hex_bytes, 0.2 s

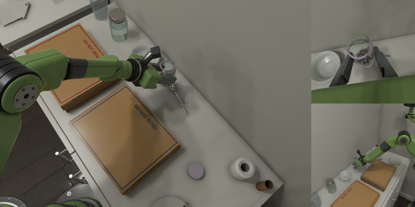R 67 658 411, 71 63 33, 55 -20 -81, 54. Camera 758, 4 91 42, 100 -4 0

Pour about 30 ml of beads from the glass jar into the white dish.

81171B7F285E81765992C
